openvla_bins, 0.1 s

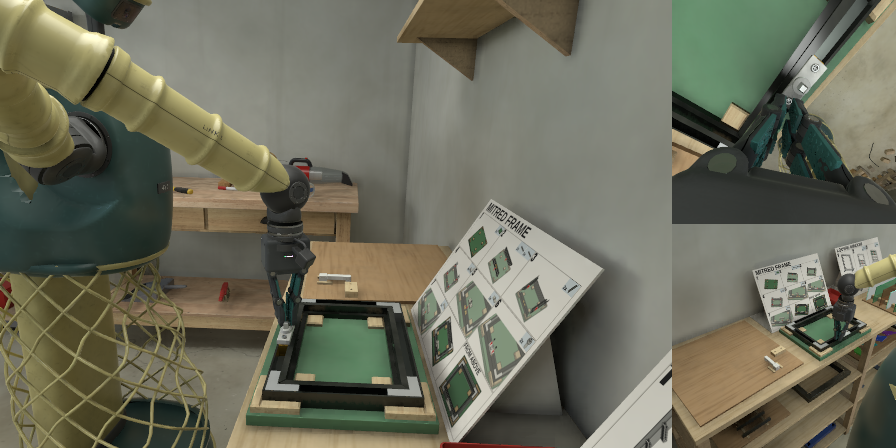R -94 164 811, -2 97 24, -95 5 -31, 7. Camera 1294, 3 -97 -25

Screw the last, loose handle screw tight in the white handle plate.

132 128 128 129 167 138 0
